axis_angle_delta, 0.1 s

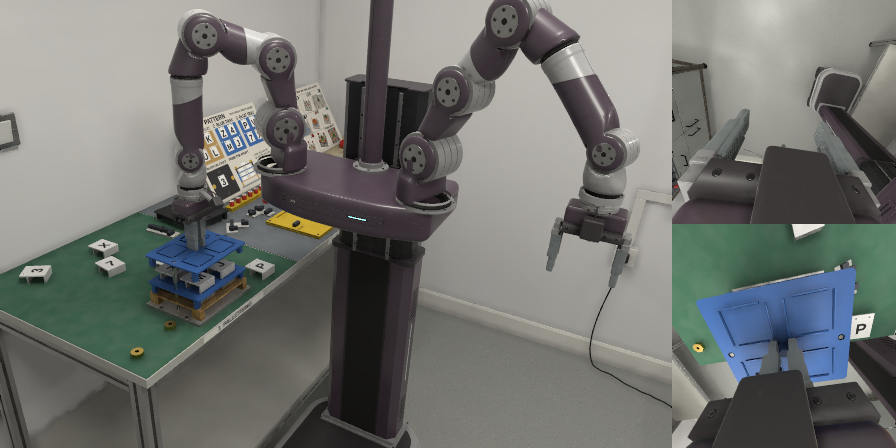R 223 -327 159, 0 0 -100, -100 0 0, 14. L 173 528 323, 0 0 -100, 0 -100 0, 94. Base. Camera 1167 547 817, -80 -42 -43, -48 88 4

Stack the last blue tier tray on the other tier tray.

right position: 0.0 0.0 -0.2; gripper: 0.0
left position: 0.0 0.0 0.0
base: 0.0 0.0 0.0
